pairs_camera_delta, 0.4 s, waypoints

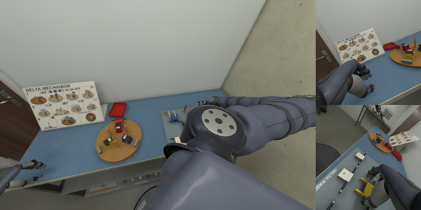R 228 144 720, 0 70 71, -99 11 -10, 57, tips 15 11 124, 24 82 125, 6 82 125, -10 41 66, -22 39 60. L -545 307 487, 27 34 90, 19 90 -40, 20, tips 15 -30 124, 21 -64 126, 4 -64 125, -12 -65 122, -27 -67 110. Base. Head -55 46. Camera 663, 0 -70 -72

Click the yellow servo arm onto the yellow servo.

R: position x=+0 y=+17 z=+19 rotation rx=+0.0 ry=-0.3 rz=-0.4 grip=-1 thumb thumb_x=+0 thumb_y=+0 thumb_z=+0 index index_x=+0 index_y=+1 index_z=+0 middle middle_x=+0 middle_y=+0 middle_z=+0 ring ring_x=+0 ring_y=+0 ring_z=+0 little little_x=+0 little_y=+0 little_z=+0 | L: position x=+0 y=+0 z=+0 grip=-1 thumb thumb_x=+0 thumb_y=+0 thumb_z=+0 index index_x=+0 index_y=+0 index_z=+0 middle middle_x=+0 middle_y=+0 middle_z=+0 ring ring_x=+0 ring_y=-1 ring_z=+0 little little_x=+0 little_y=-1 little_z=+0 | base forward=+0 left=+0 turn_left=+0.0
